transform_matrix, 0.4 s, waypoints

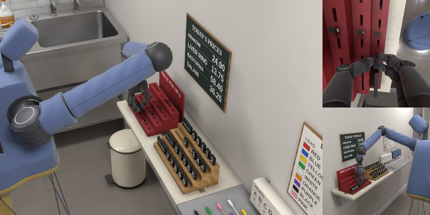R 687 107 73, 7 -1 -100, -99 9 -7, 7, tips 0 -15 175, 15 14 177, -15 14 178. Base. Camera -111 -1680 1449, 38 72 -58, 89 -46 1
matrix: -0.086 -0.994 0.069 0.687 -0.996 0.085 -0.008 0.107 0.002 -0.070 -0.998 0.073; gripper: 0.007; thumb: 0.000 -0.015 0.175; index: 0.015 0.014 0.177; middle: -0.015 0.014 0.178
base: 0.000 0.000 0.000

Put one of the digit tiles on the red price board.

matrix: -0.084 -0.940 0.331 0.683 -0.996 0.080 -0.028 0.108 0.000 -0.332 -0.943 0.066; gripper: 0.000; thumb: 0.000 -0.010 0.174; index: 0.015 0.007 0.174; middle: -0.015 0.006 0.175
